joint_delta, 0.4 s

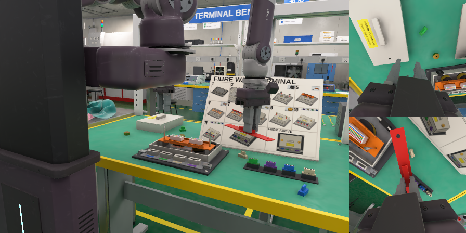R joints 34 52 -1 132 4 -4 -91, 302 -351 120, 0 -1 -100, 80 -61 0, 13. L joints -15 53 18 81 2 29 -7, 490 68 113, -1 -1 -100, -36 -93 1, 38. Torso joints 802. Base. Camera -455 -476 308, 87 45 -21, 46 -89 2

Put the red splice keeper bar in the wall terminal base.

R278447551583450423511487 L584612437352481594614500 B500500500
